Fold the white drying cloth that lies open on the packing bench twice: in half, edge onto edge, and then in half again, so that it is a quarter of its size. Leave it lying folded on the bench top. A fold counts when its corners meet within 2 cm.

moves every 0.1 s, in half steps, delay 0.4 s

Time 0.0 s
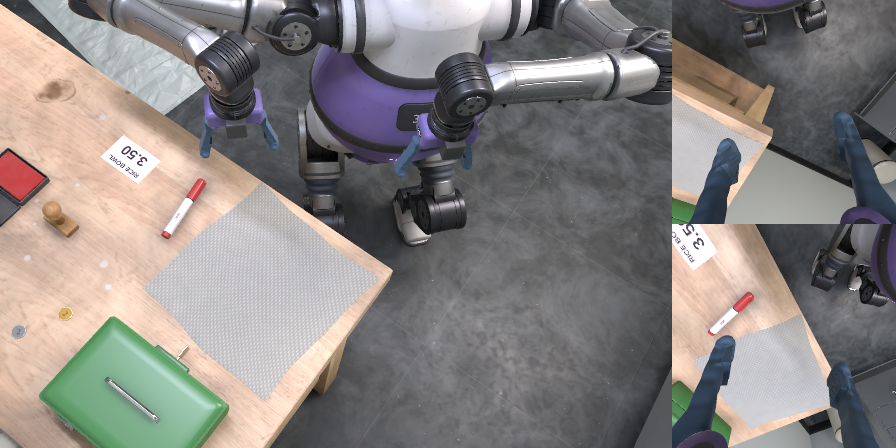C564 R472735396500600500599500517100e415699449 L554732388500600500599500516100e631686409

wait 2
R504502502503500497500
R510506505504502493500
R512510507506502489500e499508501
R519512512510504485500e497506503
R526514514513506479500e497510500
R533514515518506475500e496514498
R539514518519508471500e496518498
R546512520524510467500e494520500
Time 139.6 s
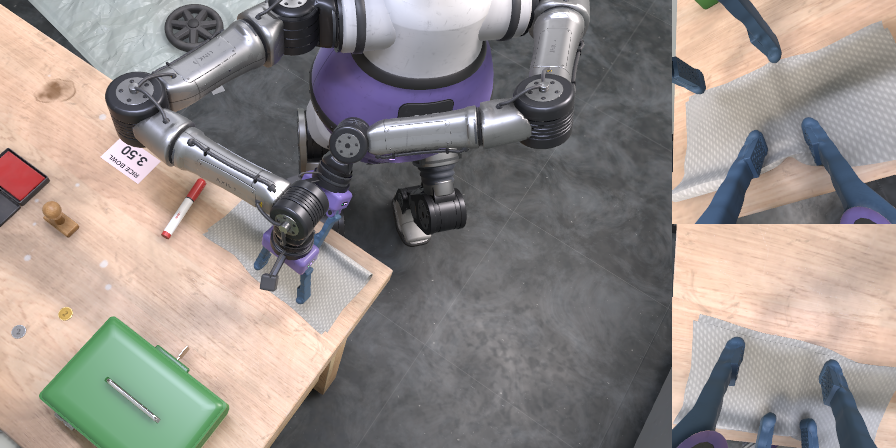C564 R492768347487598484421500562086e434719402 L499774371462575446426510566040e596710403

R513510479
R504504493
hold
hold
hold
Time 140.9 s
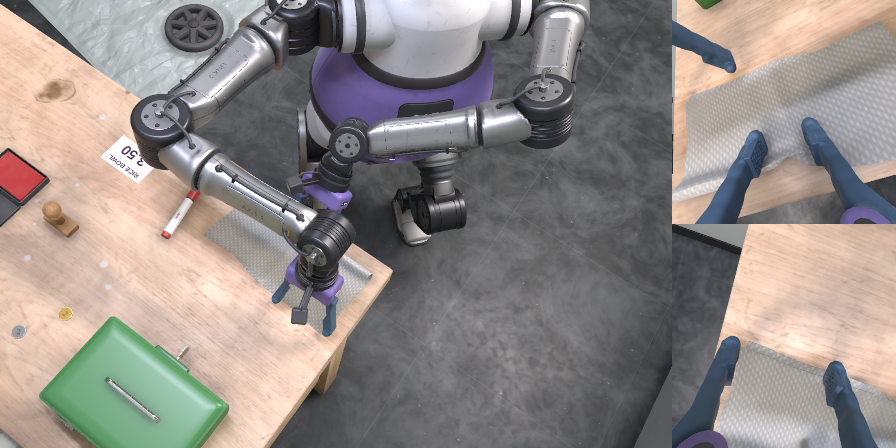C564 R501772335486597478416501554091e443720393 L499774371462575446426510566040e597710403

R500506500
hold
R500504500501500501500
hold
R500506500
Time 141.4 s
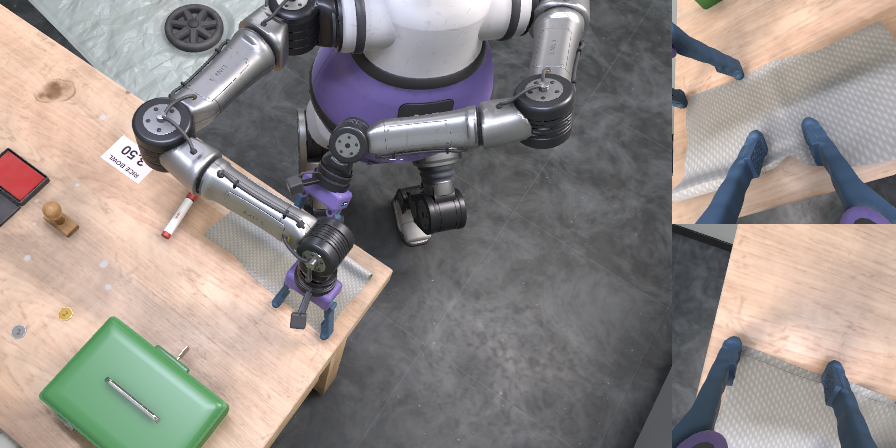C564 R501776334486597478417500555088e443722393 L499774371462575446426510566040e597710403

R500508500
R500510500
R500512500
R500514500
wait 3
R499514499501502501500
R499514499501504501500
R496514498501506501500
R494514497501508501500
R494514497501508501497
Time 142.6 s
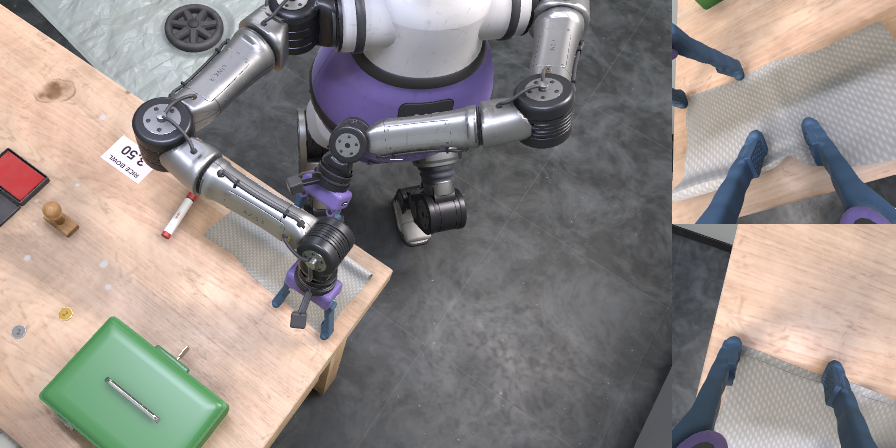C564 R501777334486596478417500555088e444722393 L499774371463575446425510566040e596710403

R494514497503508500500
R493516498503508500500
R493516498501508501500
R493516498501508501500
R493514498501508501500
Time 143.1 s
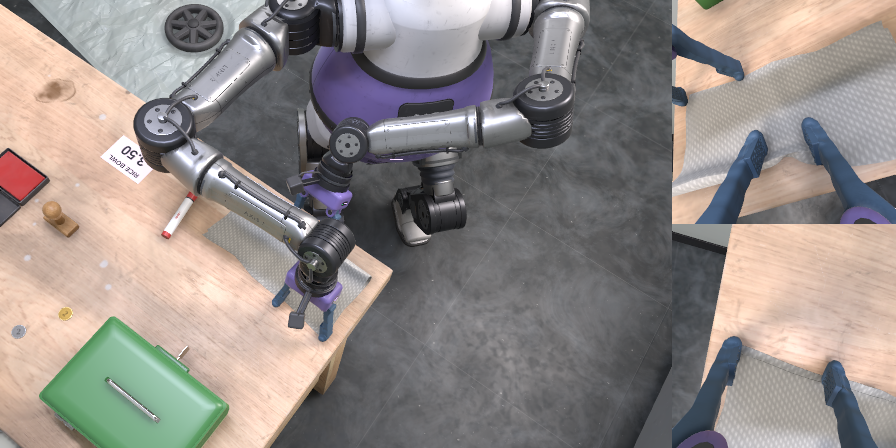C564 R500777334484596478420500559088e444723393 L499774371462575446425510566040e596710403

hold
hold
hold
R501514501501492501500
R506514503501484501500
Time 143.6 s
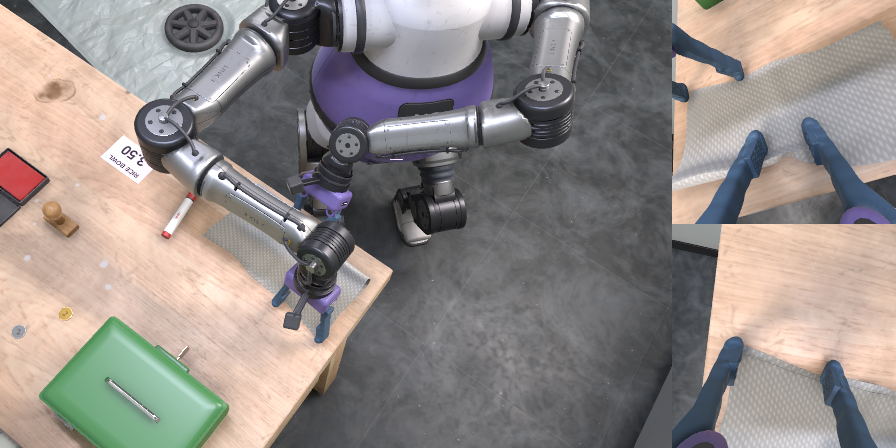C564 R500777334483596480424500564086e444723392 L499774371462575446425510566040e596710403

R506508503501486501500
R501498501503492500500
R497486506
R490474515501502499490
R472468540503506497460
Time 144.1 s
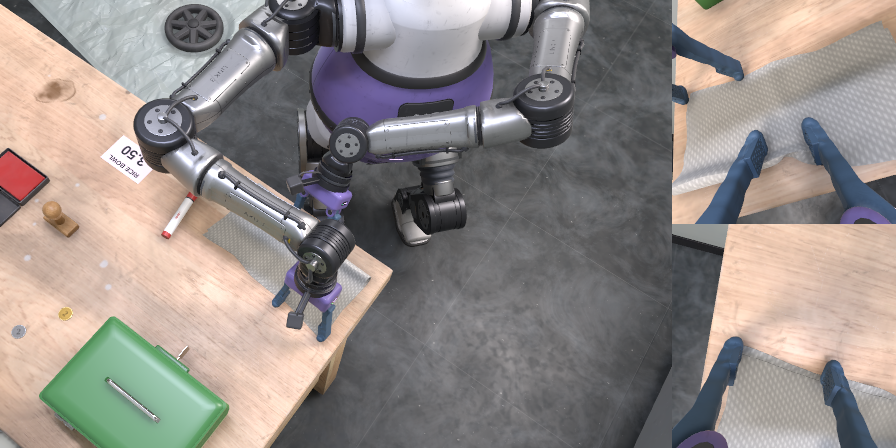C564 R500776334484596479420500560086e444723392 L499774371463575446425510566040e596710403

R456470561507508496460
R453480566507508496460
R458492561504508496482
R463498554504508496500
R466500548507508496500
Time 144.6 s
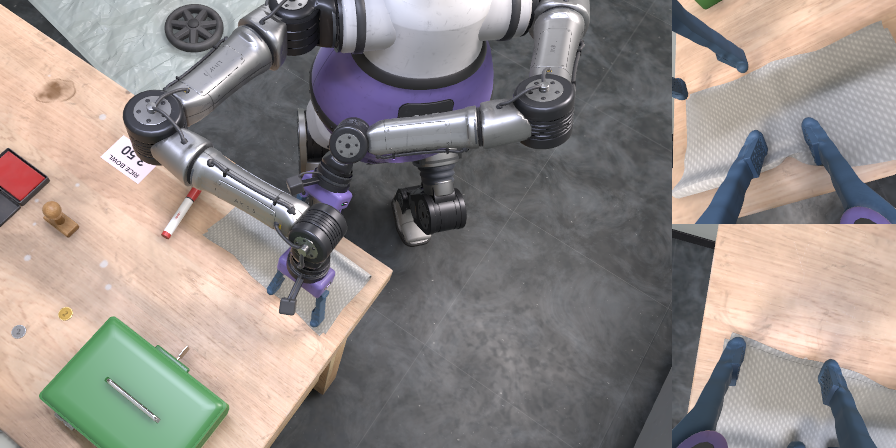C564 R496771341486597481420500560071e440721396 L499774371462575446426510566040e597710403

R479502530
hold
hold
hold
R500516497509500492500 L500502500
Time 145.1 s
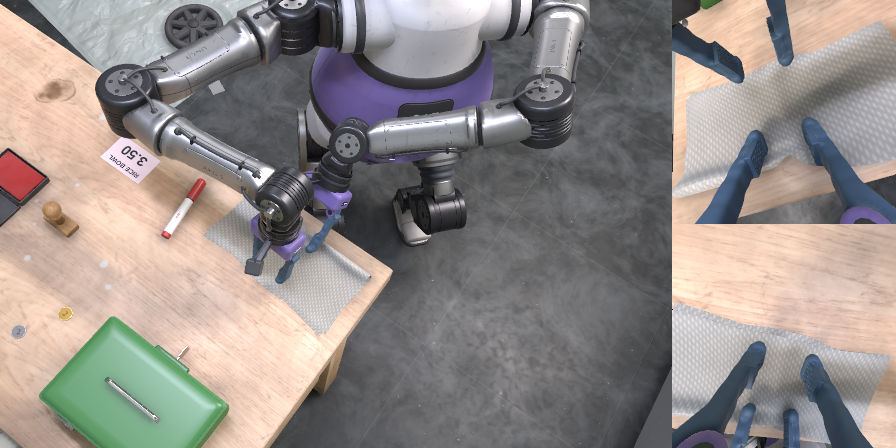C564 R486768356488598486425500566041e427722409 L499774371462575446426510566040e597710403

R500530497516500485500e497504503 L499496499503500500500
R500532497518500484500 L496496496508498509500
R501530499515500486500 L497502494512498513500
R500526500509500492500 L499510496510500510500
R499518499 L500514497
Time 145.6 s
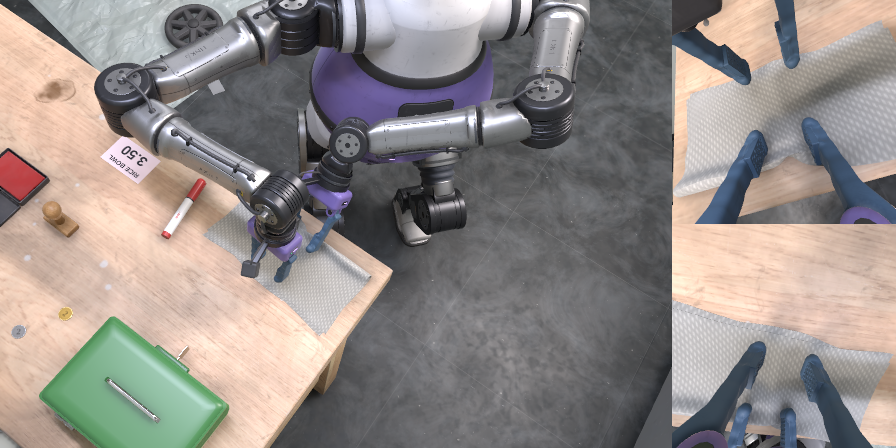C564 R486771356492599491425500566041e427722409 L499774371463576446426510566040e597710403

hold
L500508500
hold
hold
hold
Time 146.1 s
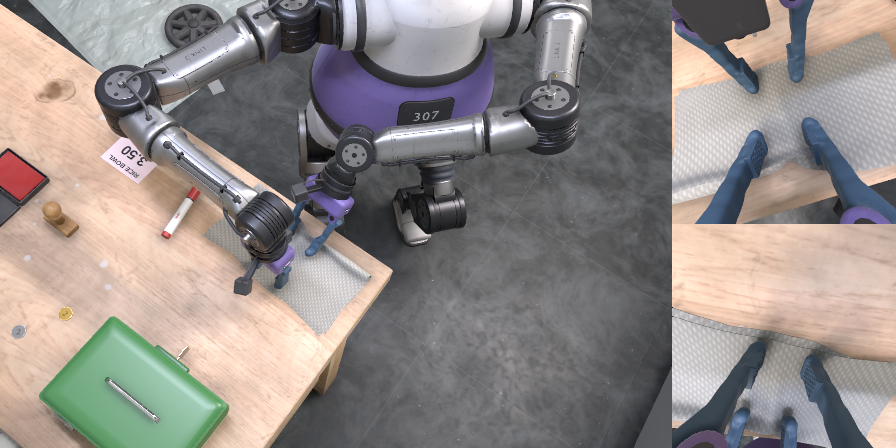C564 R486776356501600500425500566041e426724410 L498775370457576451425500566040e599713402

R500510500 L500510500
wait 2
R500510500501500501492 L500512500501500499492
hold
R501510501501500499490 L501512501501500499490
R500510503501500499493 L503512503501500499494
R500510503500500500490 L503512503501500499490
R501512501
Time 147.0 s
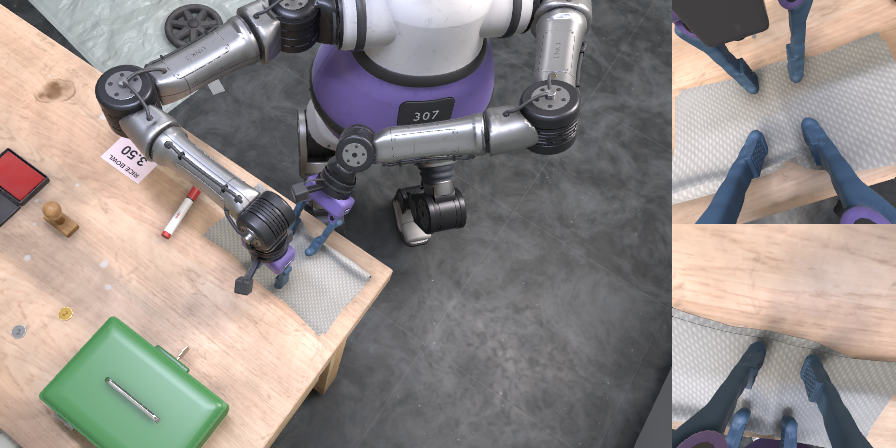C564 R486776356500600500425500566036e427724410 L498775370457576451425500566033e599713402

R501510501503500500492 L501510501501500499493
R503512503 L503512503
R503510503500500500495 L503510503501498499495
L503510503
R500510503 L504510502500500497495
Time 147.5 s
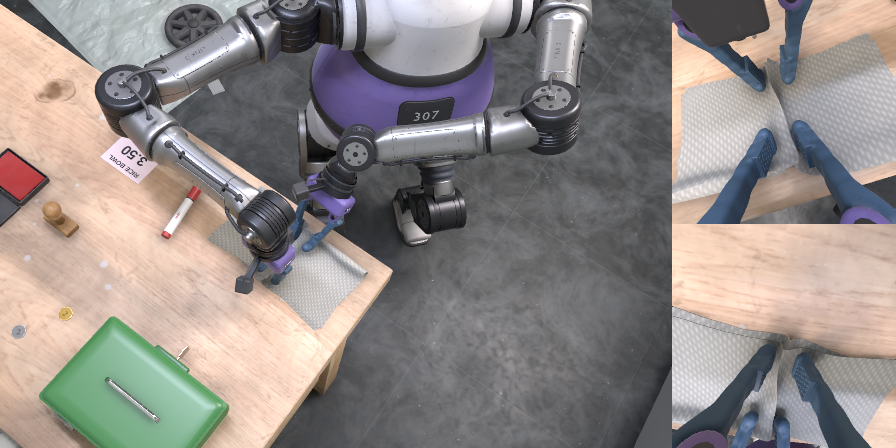C564 R486777356500600500425500566016e426724410 L499775371457576451425500566015e600713402

R501512501 L504512502500500497495
R501512501 L503510503501500499500
hold
L501512501
R500512500503500500495
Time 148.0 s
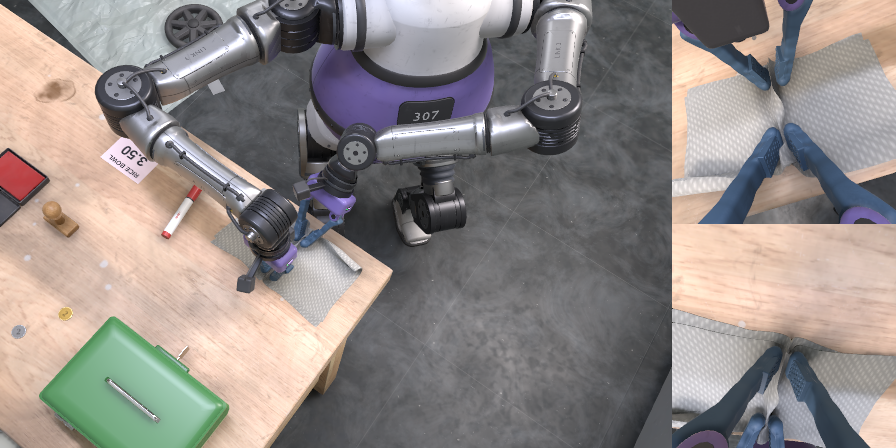C564 R487777357500600500425500566007e426724410 L499776371457576451425500566003e600713402

hold
hold
hold
hold
hold
R499494501 L501494501
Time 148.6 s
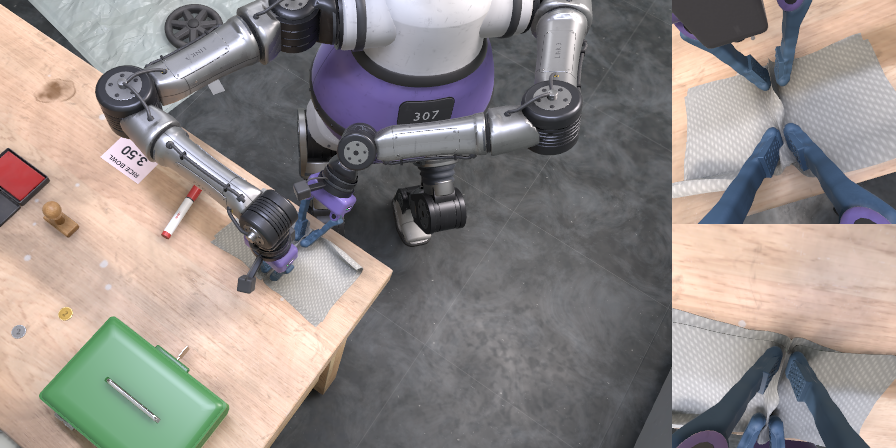C564 R487777357500600500425500566007e427724409 L499776371457576451425500566003e600713402

R497474500 L501476501
R497452500 L500450503501500501500
R496436504501500501500 L497434506504500504500
R493426510501500504500 L493426510507500507500
R487420512504500504500 L488420514510500510500
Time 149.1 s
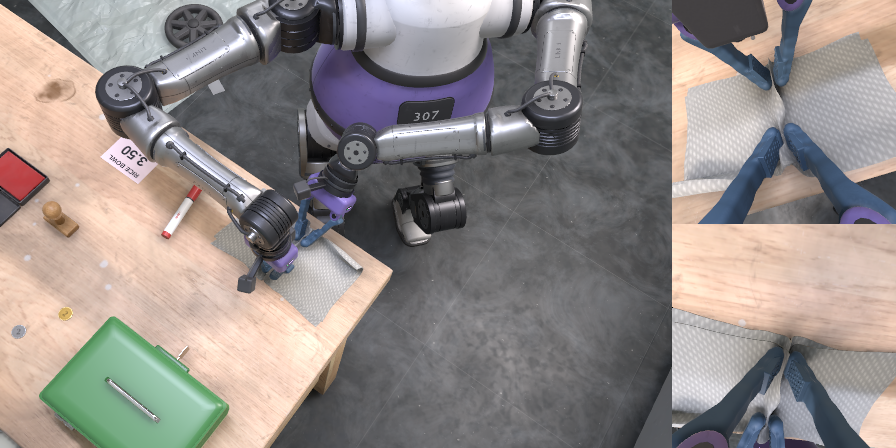C564 R487777357500600501425500566004e427724410 L500775372458576451425500566003e600712402

R484418518504500504500 L485420519511500512500
R481424523505500506500 L482424522512500513500
R477434525505500506500e497472508 L479434525515500519500
R478446523505500506500e498474507 L478446523515500519500
R487468515504500504500e500484503 L487470515511500512500
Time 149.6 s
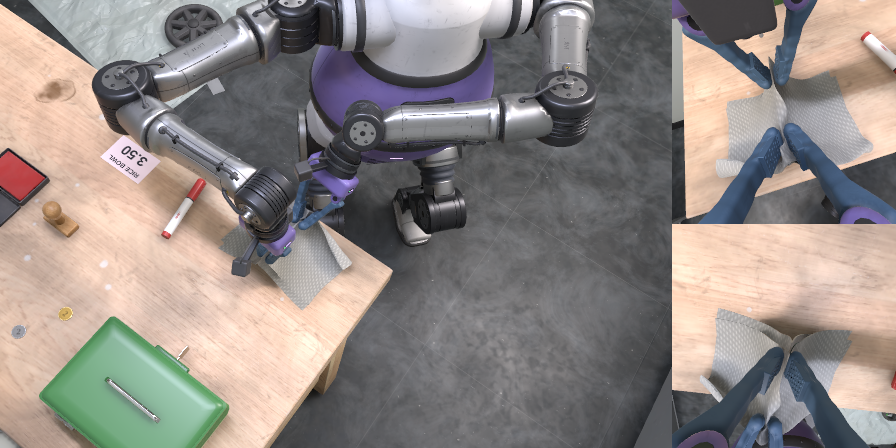C564 R485759359499600502425498566004e427720410 L498757374453576455425493566003e603705402

Re500490503
L500500500e501496501
hold
hold
hold
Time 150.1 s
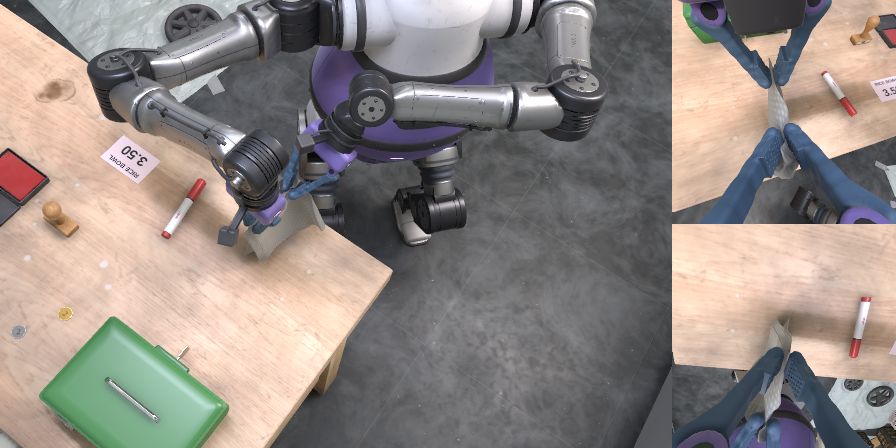C564 R480743365494600506425492566004e426714411 L493741379443574464427475563002e604703403

hold
L501502499
hold
hold
hold
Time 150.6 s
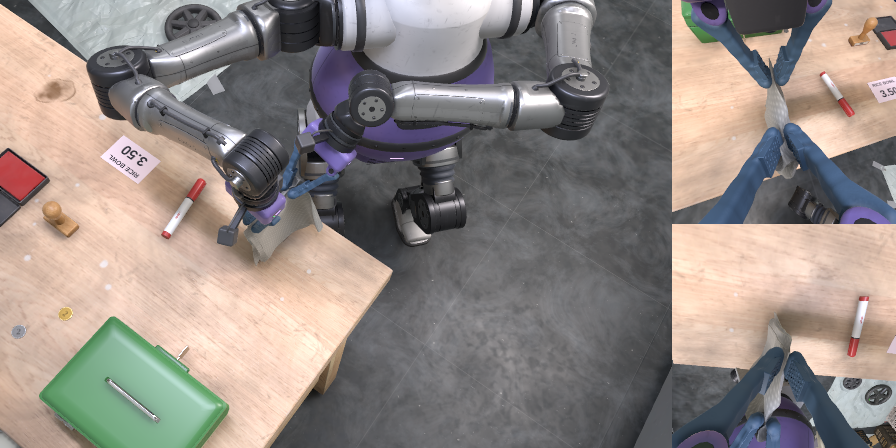C564 R480743365494600506425491566004e426713411 L493741379443574464427474563002e605702403

hold
hold
hold
hold
hold
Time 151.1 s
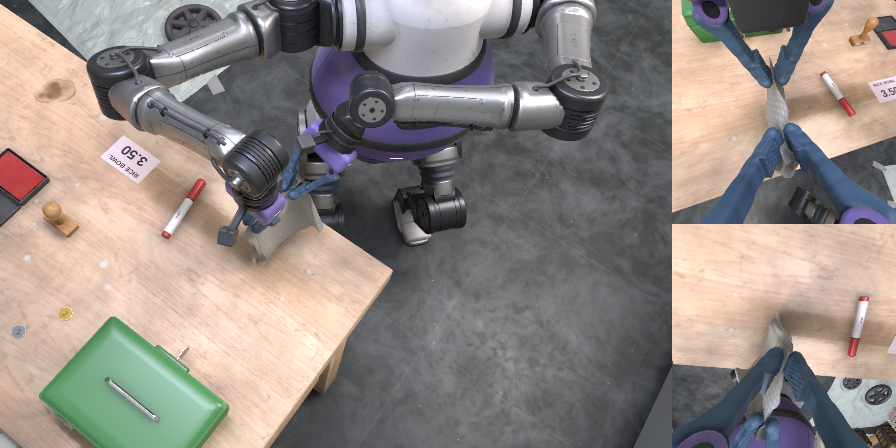C564 R480743365494600506425491566004e426713411 L493741379443574464427474563002e605703403

hold
hold
hold
hold
hold
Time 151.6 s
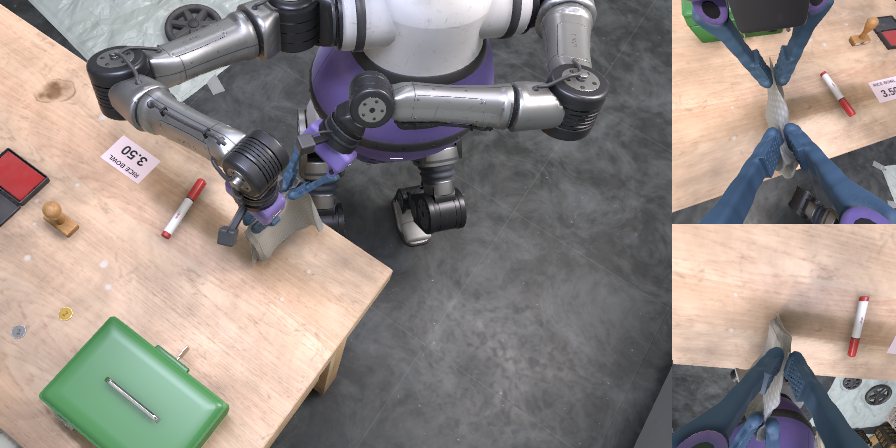C564 R480743365494600506425491566004e426713411 L493741379443574464427474563002e605703403

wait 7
R515494486 L516494488497500497500
R531490471499500499500e525482471 L532490473495500494500
R548490458497500497500e534472466 L549488459493500493500
R557490449e542470460 L557490452492500491500
R564492443494500497500e552470454 L565494444492500491500
R570494434494500497500e560472452 L573496437492500488500
R573500432496500496500 L577498436492500488500
R573502434495500494500 L574500439492500488500
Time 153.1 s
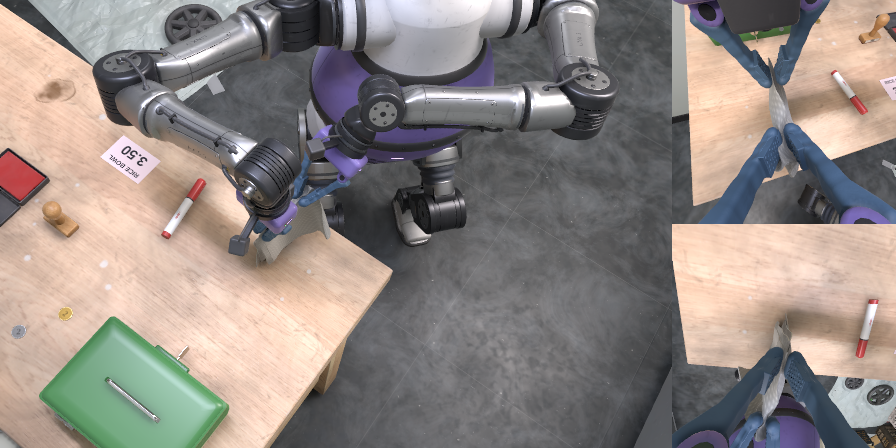C564 R486741359495600506425492566003e431709406 L499740374446574461426479564002e609701402

R563504441 L564504445490500490500
R553506451494500497500 L554506455492500491500
R539508460 L542508466495500491500
R526510473496500498500 L532508476496500493500
R513508485 L516506488
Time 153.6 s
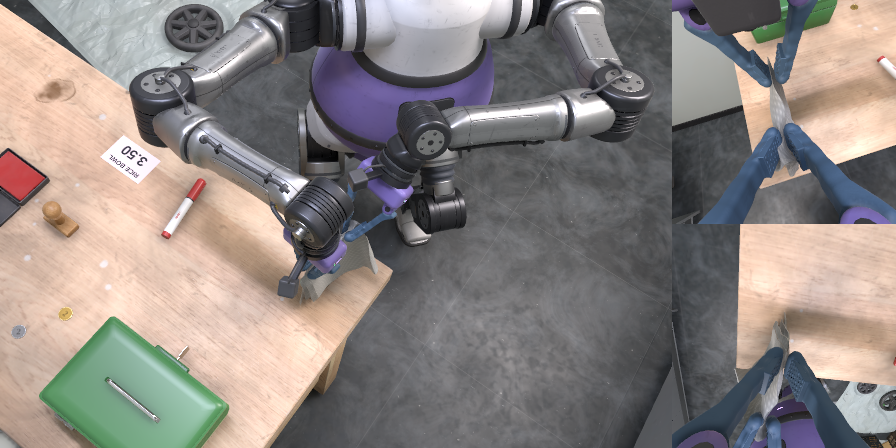C564 R506740342498600503425497566004e449704392 L519739357453576455425492565002e622701402

R502502493
hold
hold
hold
hold
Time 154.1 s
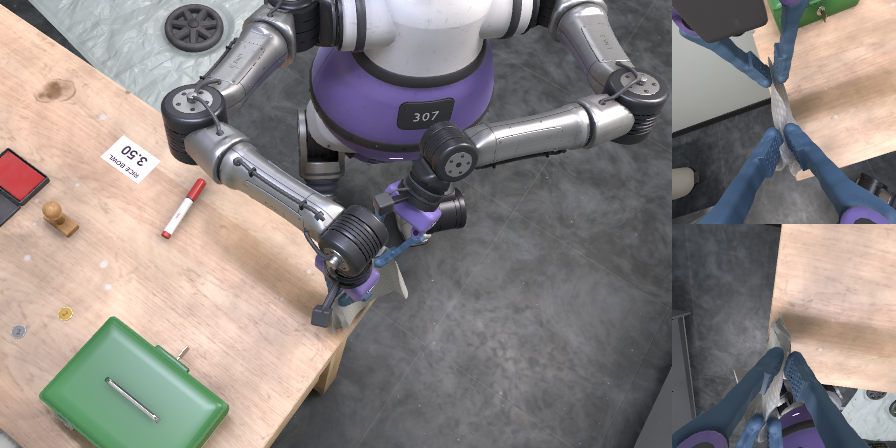C564 R516742333500600501425499566003e459704387 L529740348457576451425500566002e628702402

L500498503
hold
hold
hold
hold
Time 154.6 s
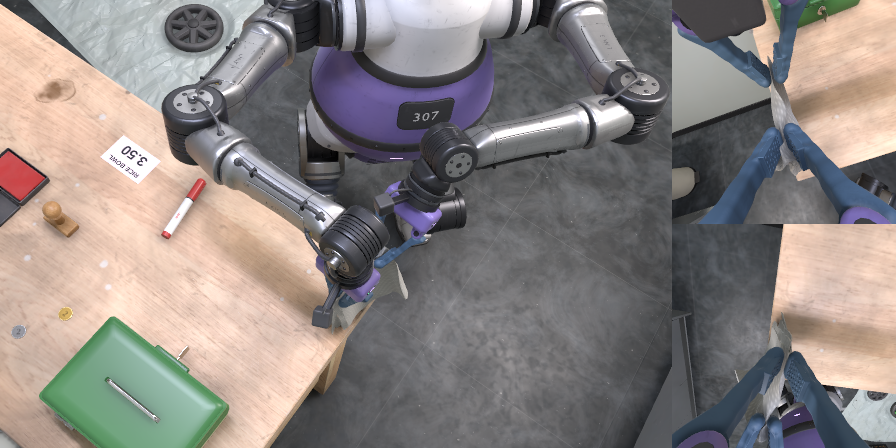C564 R516742333500600500425500566003e459704386 L529741348458576451425500566002e628702402

hold
hold
hold
hold
hold
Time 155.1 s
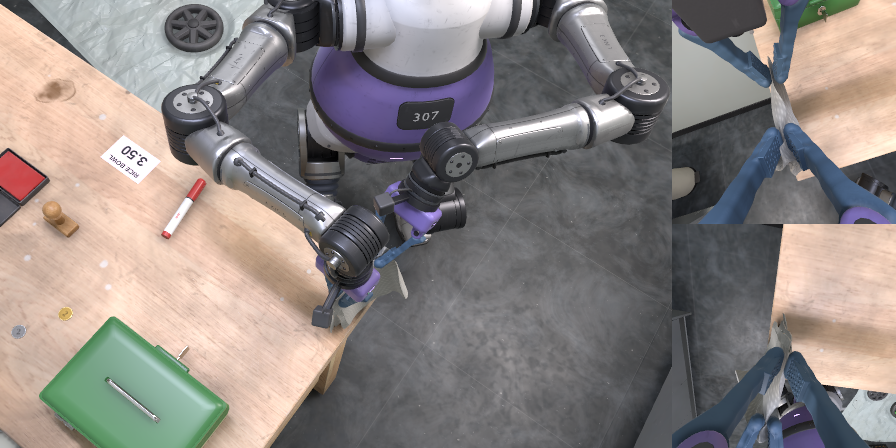C564 R516742333500600500425500566003e459704386 L529740348458576451425500566002e628702402

hold
hold
hold
R480514513497500497500 L482514516499500501500
R464530529495500494500 L466528531497500503500
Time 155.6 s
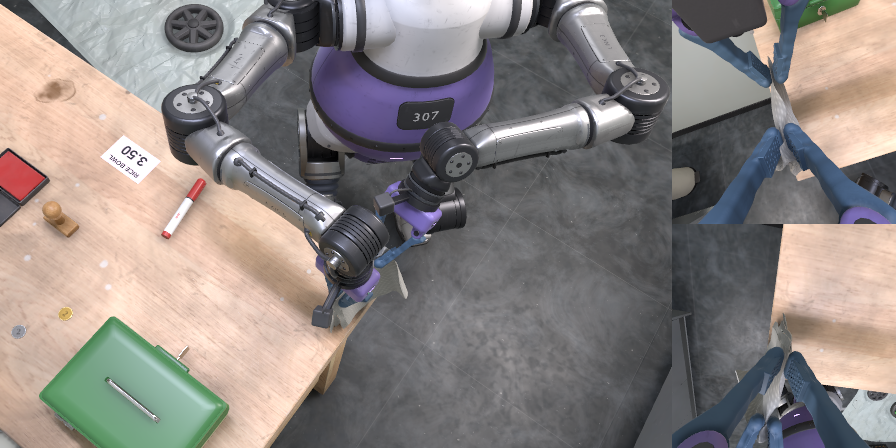C564 R516742333500600500425500566003e459704386 L529740348458576451425500566002e628702402

R452542537493500490500e424524539 L456540541496500504500
R452548537493500490500e422526546 L456548541496500504500
R452552539492500491500 L455552542496500504500
R451554541492500491500 L452552545496500504500
R448552541492502488500 L450550546496500504500
R449550542493502490500 L452550545496500504500
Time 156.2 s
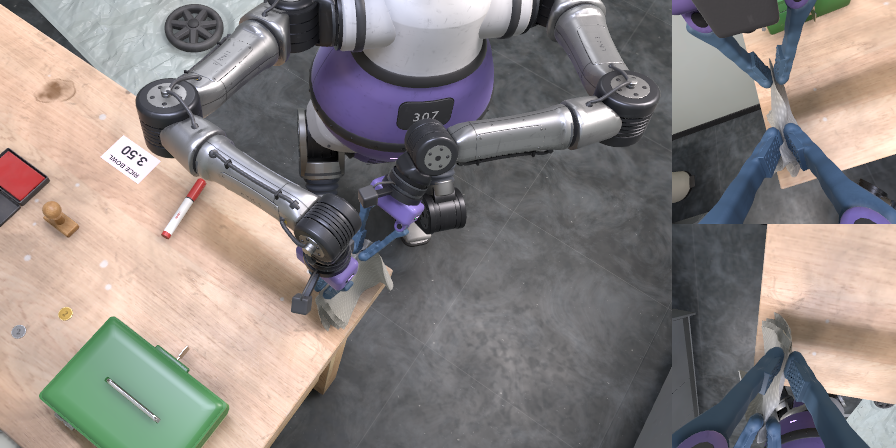C564 R509748339505600496425506565003e449707391 L522747354456574449425500566002e625703401

R452550539493500493500 L456550544497500503500
R456550535493500493500 L459550541497500503500e459524500
R462548530493500493500 L462546536497500503500e463520502
R467542526495500494500 L469540532498500504500e469520502
R471536522496500496500 L475534526
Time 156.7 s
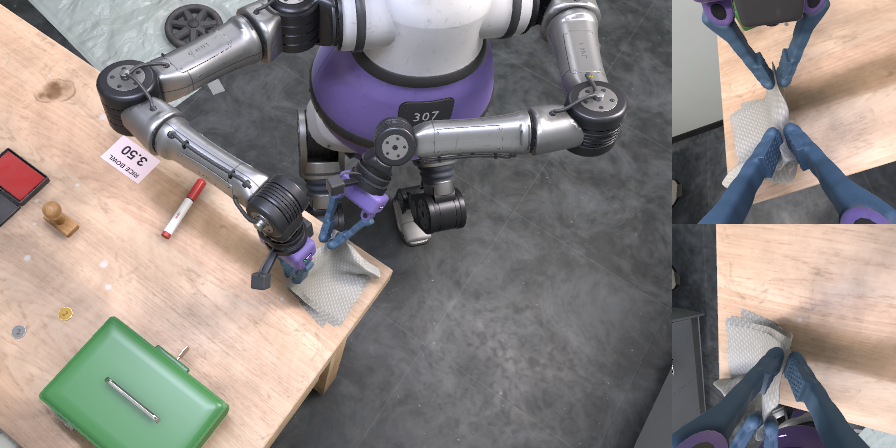C564 R497762350514598489426518565003e430716406 L510761365454570446425501566002e616709400

R475530518 L478528523499500501500
R480524516 L481522521
R483516514497500500500 L487516518
R488512508 L493510512
L494506508
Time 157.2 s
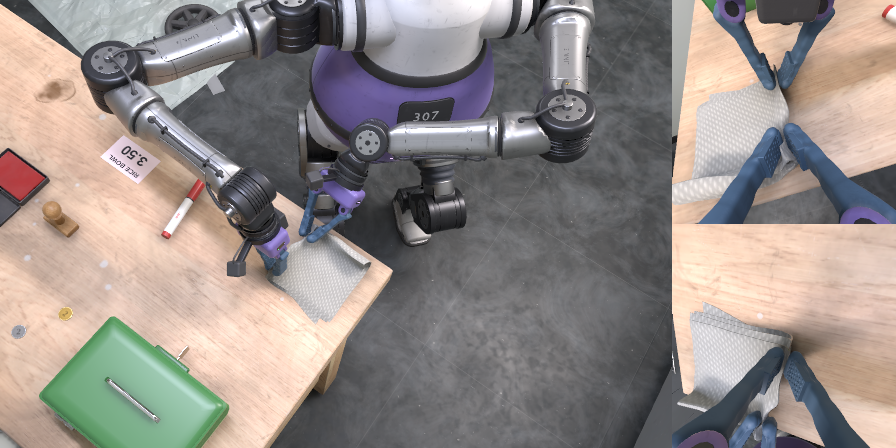C564 R488774357519597484427525564003e420722420 L501772372452568444424500565002e606715400

hold
hold
L499500499500500500500
hold
L499502501
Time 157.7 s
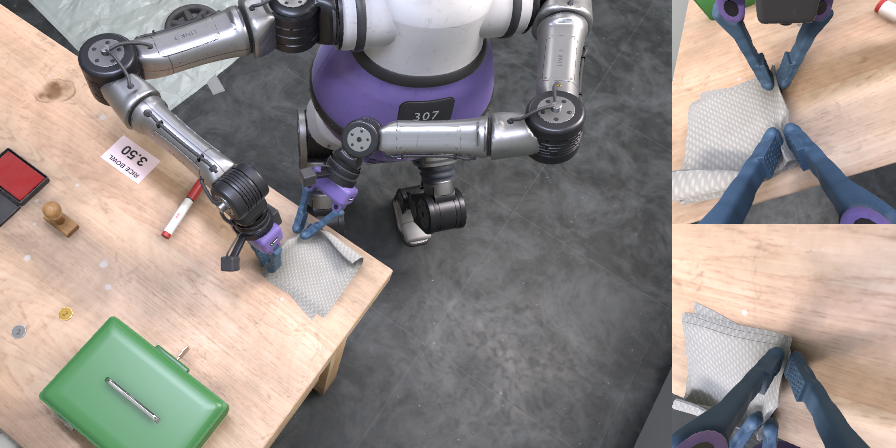C564 R486776359520596482427527563004e417723425 L499774375452567444424501565003e603717400

hold
L499500499
hold
hold
L500502500
R494508503503502500522 L500502500500500500523
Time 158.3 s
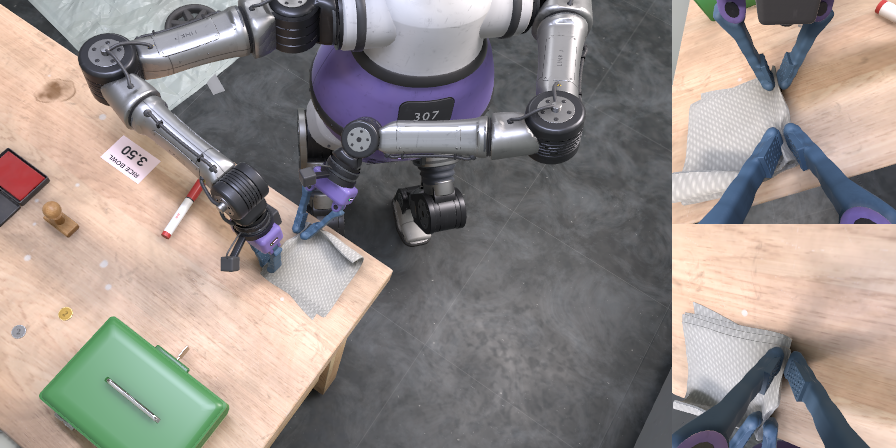C564 R486776359520596482427527563004e417723425 L499774374452567443424501565002e603717400

R494506503 L500502503
R494504503501500501500 L500504506
R496498504 L497502506503502500500
R493498507 L494500505
R491496508 L491498505500500500500
R490494510 L490494510
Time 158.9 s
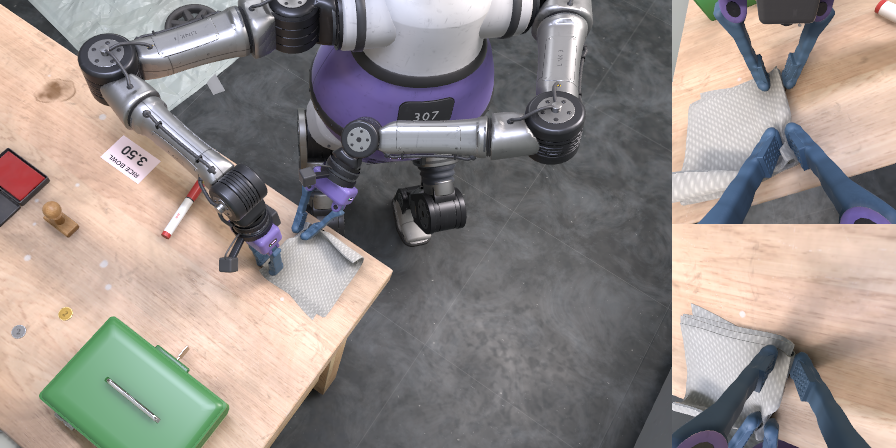C564 R486776359521596483428527563024e417723425 L499774375452567444424501565013e603718400

R490488510 L490488510
R491482508 L491482508
R494464505 L493464504
R496442504 L494438503
R497448503 L497444503
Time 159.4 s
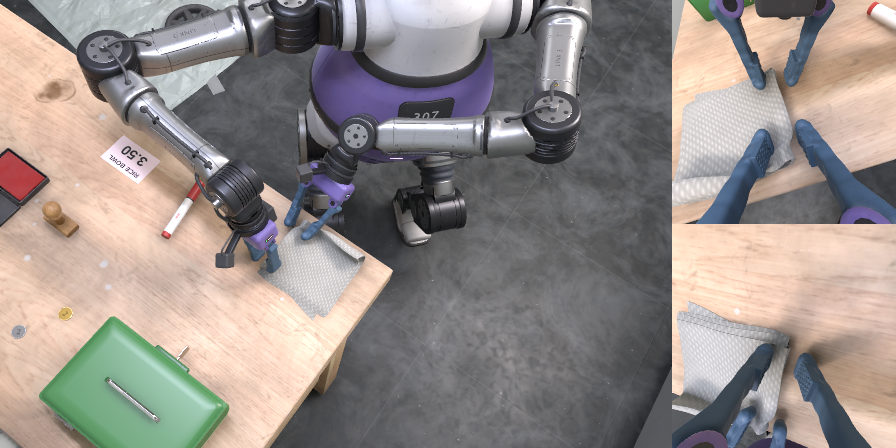C564 R484775361520597483427526563026e417723427 L497774377452568444425500566026e602717401

R499476501 L500476503
hold
L499500499
R500500500500500500503 L500500500500500500504
R510500490496486504500 L509500497
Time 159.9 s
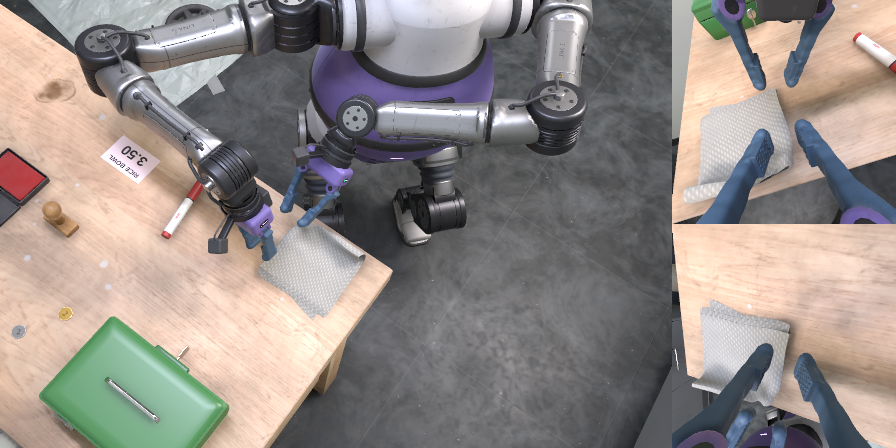C564 R482764362520596483427526563026e416722429 L496762378452568444425500566026e601712401

R526502475487464509500 L526498490501500499500
R538502464481450515500 L537498484503500497500
R539500460480446516500 L539498486504500499500e534488495
R539500460480446513500 L537498487506500497500
R539502463480448513500e522492463 L537498487
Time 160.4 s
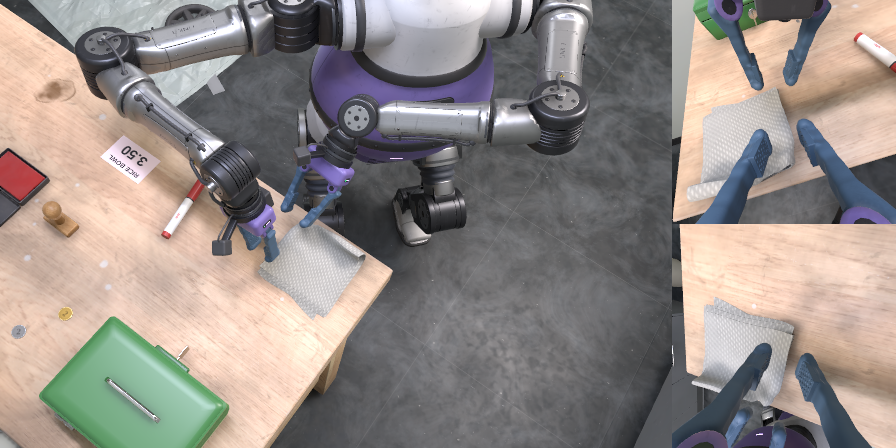C564 R484764361519596482422526557029e416721427 L497762377452568444425501566030e602712401

R541504462480448513500e522488465 L534498487503498497500
R542506460481450512500e524496464 L534500487503498497500
R542510460481452512500e527500464 L534498487503500497500
R544514459481452512500e525502465 L533498488503500497500
R544518459481452512500 L533498488504500496500
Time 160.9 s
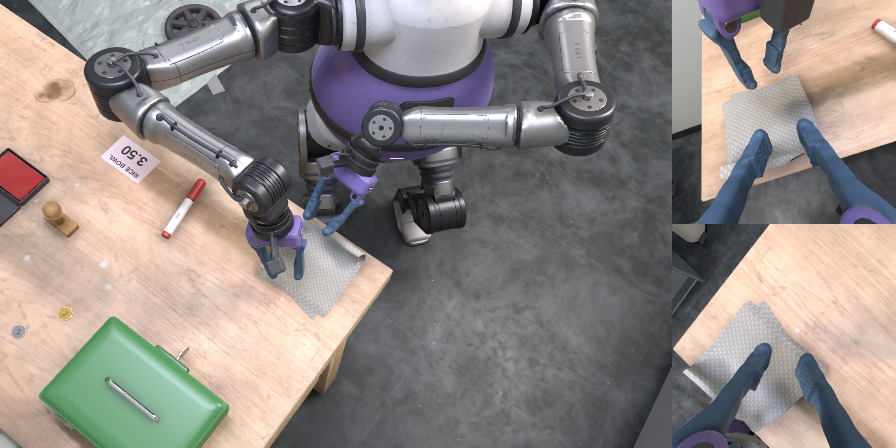C564 R495764350517595473402519506029e422720416 L508761374454571447425500566030e611709400

R544522459481454512500 L532498487
R532518470487466509500 L523502492503500497500
R513506488493484504500
hold
R499500501
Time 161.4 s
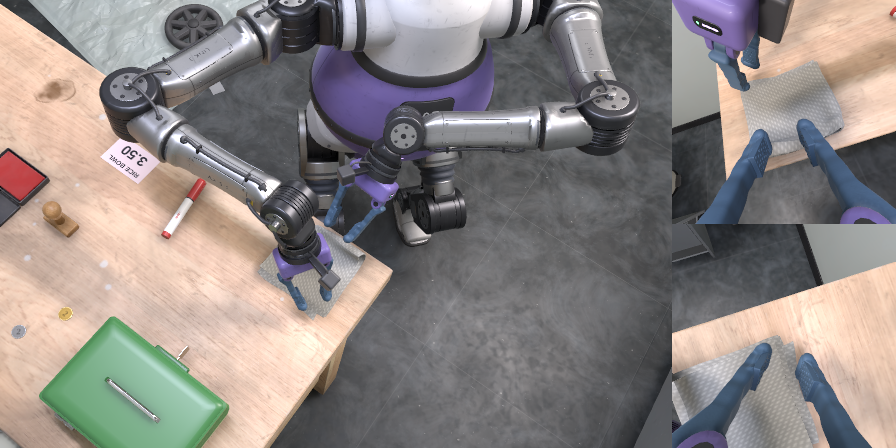C564 R507768339520592466409504458029e430720406 L517761370456574449424500565030e620708400

hold
L501500499
R500502500501504499500
R497512500501516499500
R496520501501526499500
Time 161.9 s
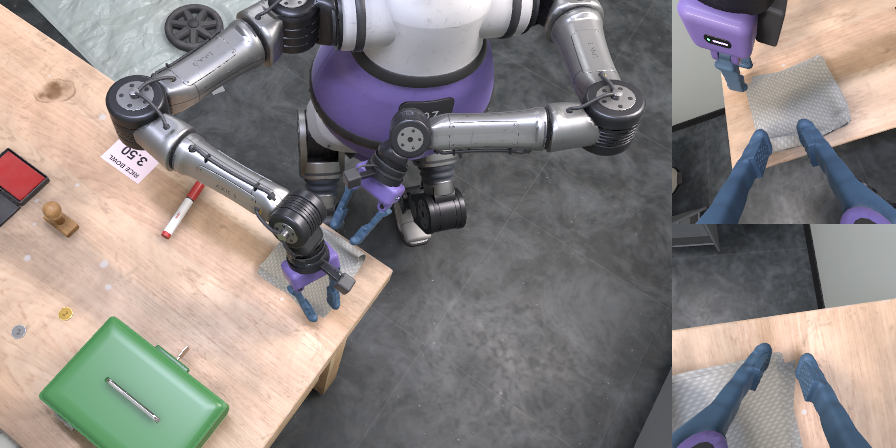C564 R510770336521591463414499448029e433721403 L519761369456575449424500565030e622708400

R496520504500526497500
R496518501500522497500
R497516500
R500512500 L500500500
R500508500
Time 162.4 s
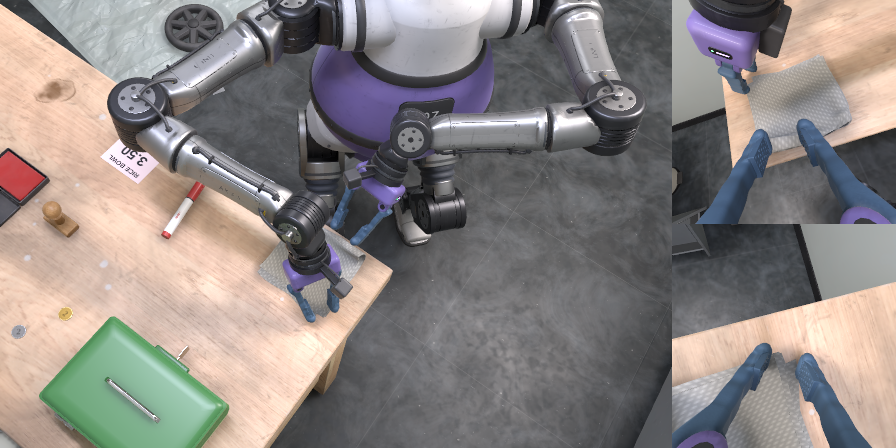C564 R509773336518591462408501460029e433722402 L519761369456575449424500565030e622708400

R500504500
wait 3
R500506500501500499500
hold
R500508500501500499500
R500508500501502499497
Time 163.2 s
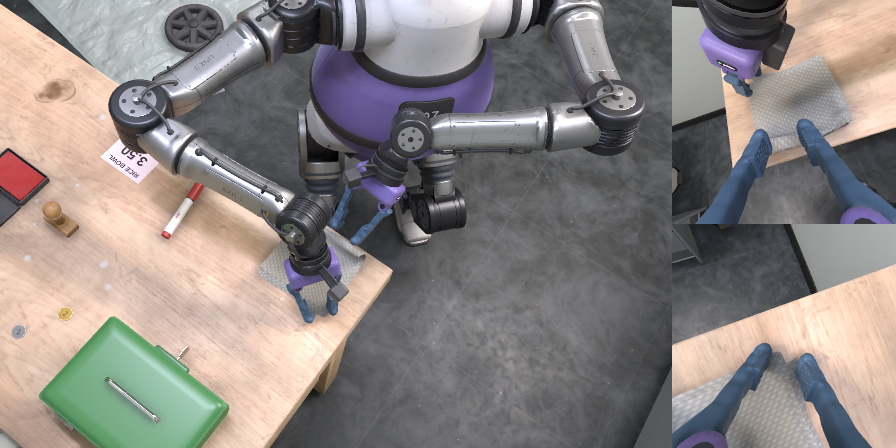C564 R509775336516591460406502467029e433723402 L519761369457574449424500565030e622708400

R499510499501504499500
R497510497500506500495
R496510496500508500500
R494512497501508501497
R494510497501510501500
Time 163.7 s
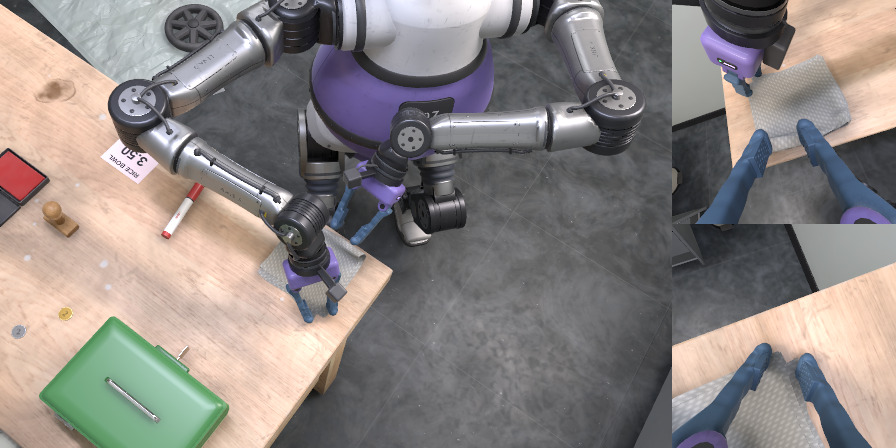C564 R509776336517590461405504468029e433723402 L519761369456574449424500565030e622708400

R494510497501510501497
R493510496500512500500
R493510496500514500497
R493510496501514499500
R493510496503512500500
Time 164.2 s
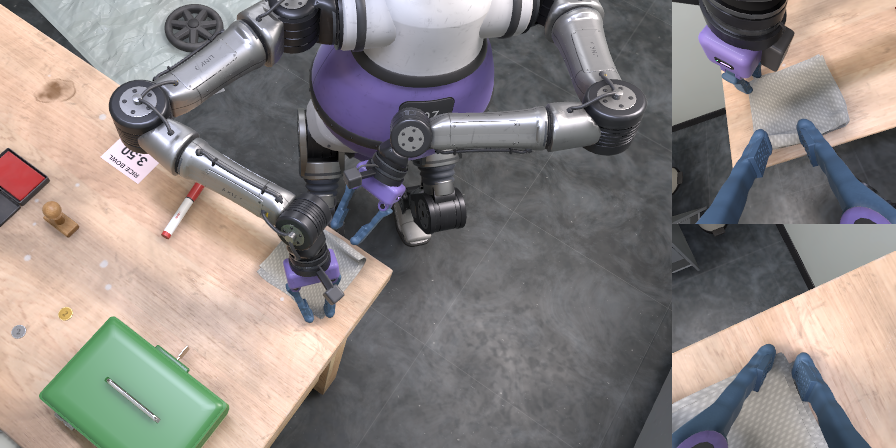C564 R508776336515590460403505475018e433723402 L519761369456574449424500565030e622708400

R494510497501508501500
hold
R496510498
hold
L500500500500498500510
